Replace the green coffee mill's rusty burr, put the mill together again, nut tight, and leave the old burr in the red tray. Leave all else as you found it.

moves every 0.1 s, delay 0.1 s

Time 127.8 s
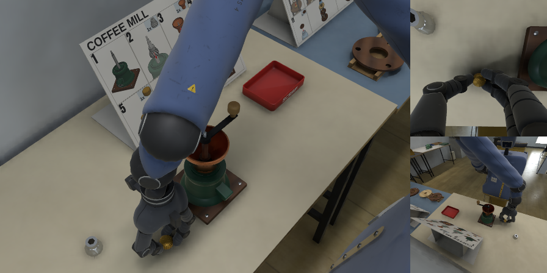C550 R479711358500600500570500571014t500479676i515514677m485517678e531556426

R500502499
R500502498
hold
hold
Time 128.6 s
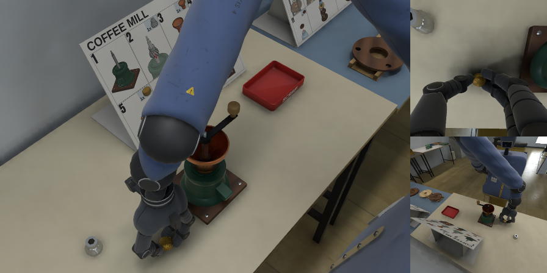C550 R478712358500600500570500571014t500479676i515514677m485517678e530557426

R500501499
hold
R500501499
hold
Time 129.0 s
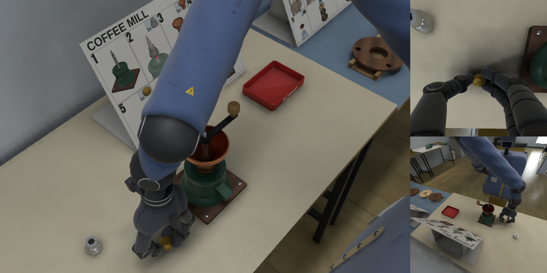C550 R478712358500600500570500571014t500479676i515514677m485517678e530557426

hold
R501500499t500512496i500493497m500490496
R501499499t500501500i500499500m500499500
R500498499t500499500i500501500m500501500
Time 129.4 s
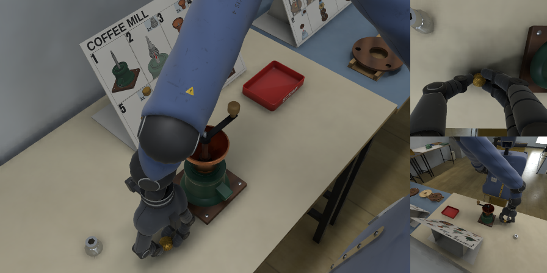C550 R479712358500600500570500571015t500478676i515514677m485517678e530557426

Rt500498500i500503500m500502500
Rt500497500i500504500m500503500
Rt500492500i500512500m500510500
Rt500488500i500516500m500513500
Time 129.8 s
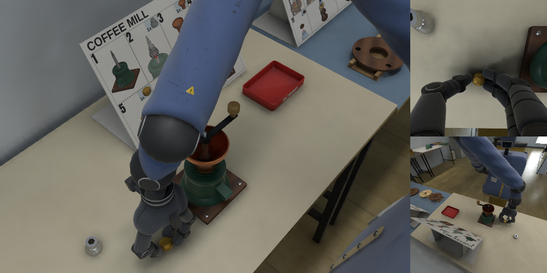C550 R478712358500600500570500571023t500474677i515518678m485521678e530557426

Rt500493500i500512500m500510500
Rt500498500i500506500m500505500
Rm500501500
hold
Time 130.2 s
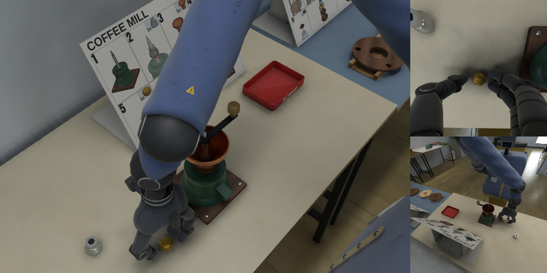C550 R478712358500600500570500571043t500466677i515531678m485532678e530556426

R500494498
R500488498e506492498
R500484499
R500481499
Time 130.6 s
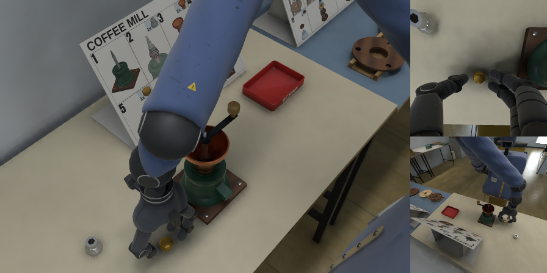C550 R478709357500600500570500572043t500466677i515532678m485532678e531555425

R500479499
R500476499
R500472499
R500469499500497500500e519483498
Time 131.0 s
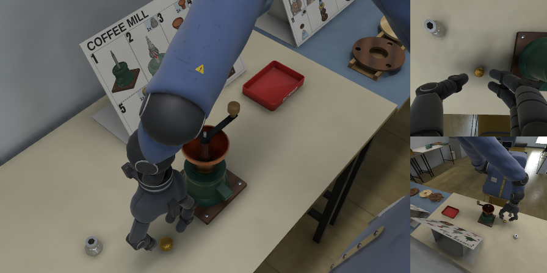C550 R478701357500600500570500571043t500467677i515532678m485532678e537549426

R501468498500491500500e520480494
R501466497500485500500
R500465498500482500500
R499464500500482499500
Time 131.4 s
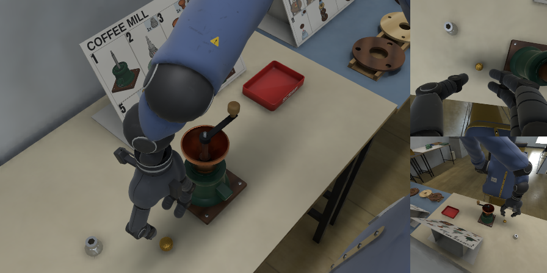C550 R479687357499600500560501580043t500467677i515532678m485532678e546541424

R499465499501482499500
R499466499501482500500e522481489
R500465500500482500500e524482491
R502465502500481499500e525483494
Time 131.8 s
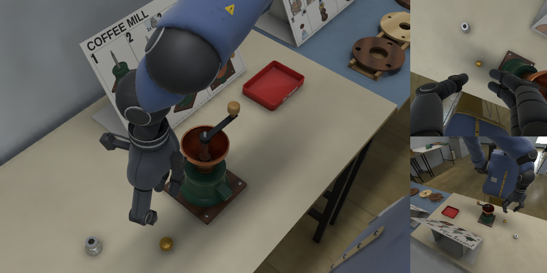C550 R478670357499600500533500595043t500467677i515532678m485532678e556532420

R505466506500482499500e526484496
R508468509500482500500e528485498
R512472514500482500500e531487502
R515479519500482499500e531490504
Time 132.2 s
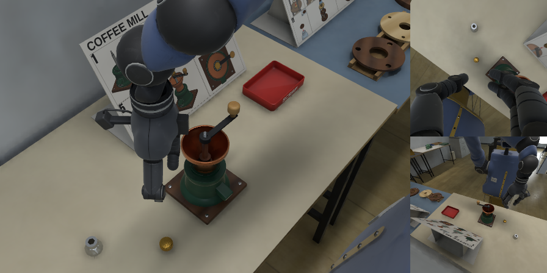C550 R481657360499600500508500600043t500467677i515532678m485532678e569524418

R516485524500482499500
R517489526501482500500
R518494526501482500500
R518497526500482499500
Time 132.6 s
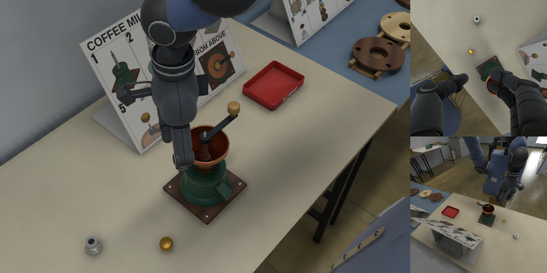C550 R489649372499600500477500597043t500467677i515532678m485532678e583521421

R519499527500482499500
R519500527501482500500e520506523
R520499527501482500500e521507525
R521500527501482499500
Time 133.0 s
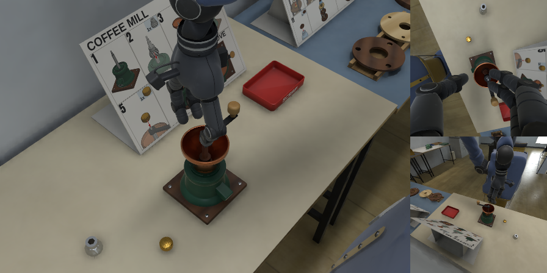C550 R497649385499600499450500587043t500467677i515532678m485532678e594521429

R520499527501482499500
R519498526501483500500e524507518
R518498526501489500500e520513526
R516500525
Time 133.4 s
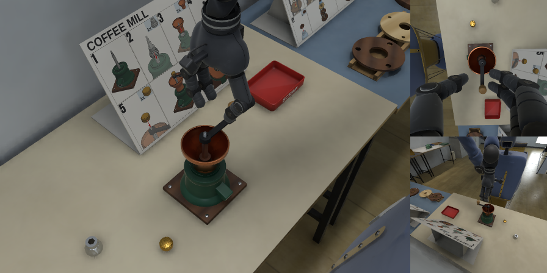C550 R505649396499600500431500573043t500467677i515532678m485532678e605523436

R514501521
R513501517501500499500
R510505513
R506510508
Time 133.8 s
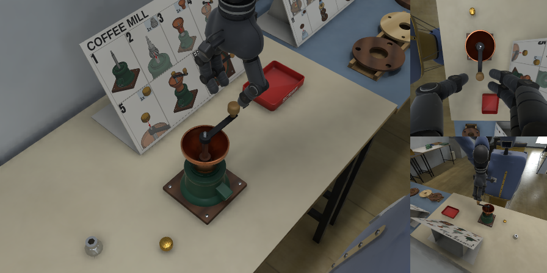C550 R512650407500600500429500570043t500467677i515532678m485532678e613527443

R503512504
R501511501
R501506499
hold
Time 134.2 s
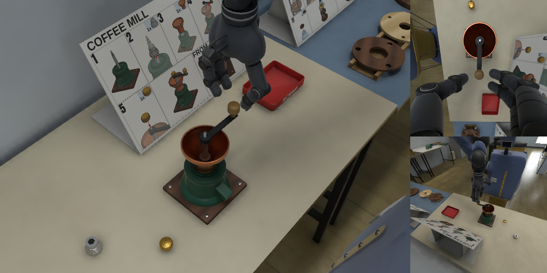C550 R513655409500600500429500570043t500467677i515532678m485532678e613529446

hold
hold
R500504500t500504500i500496500m500495499e500502501
R501509501t500503499i500498500m500497499e499503504
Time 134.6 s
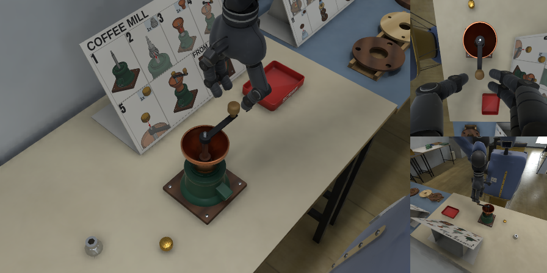C550 R514655409500600500429500570043t500467677i515532678m485532678e613529446

R501510501t500511497i500492498m500491498e498505506
R501509500t500502500i500499500m500499500e497505507
R501509499t500509498i500493499m500493499e497505506
R501508499t500497502i500501501m500501501e497504506
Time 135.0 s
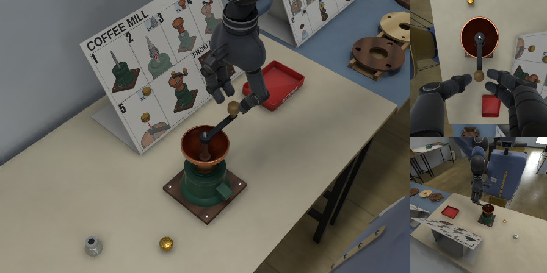C550 R514661410500600500429500570030t500474675i515527677m485526677e611530448

R501508499e497504506
R500507499m500503501e497504505
R500504499e499503504
R500500498e501501503
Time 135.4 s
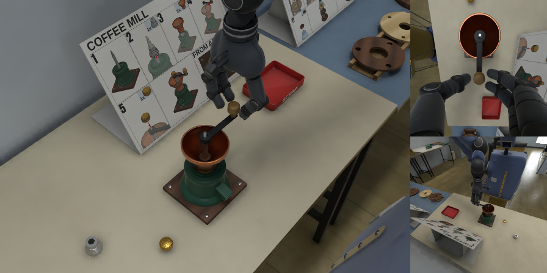C550 R514664410500600500429500570032t500472677i515527678m485526678e609532449

Re501501502
hold
Rt500502500i500498500m500498500
R500500499t500505499m500497500
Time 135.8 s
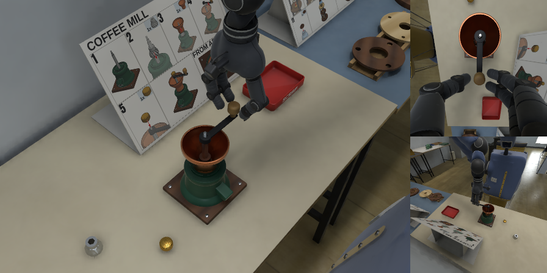C550 R514664410500600500429500570033t500472677i515527678m485526678e609532449

Rt500502500m500498500
Rt500505498i500497499m500497499
Rt500499500i500499500m500501500
Rm500501500
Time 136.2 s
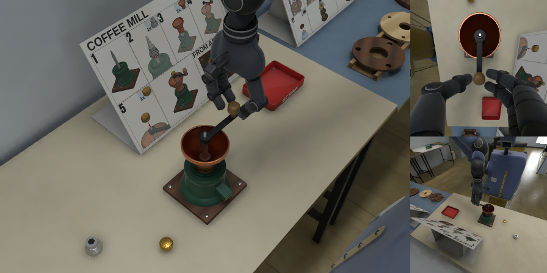C550 R514665410500600500429500570027t500475676i515525678m485524678e609532449

hold
hold
Rt500504500i500496500m500496500
hold
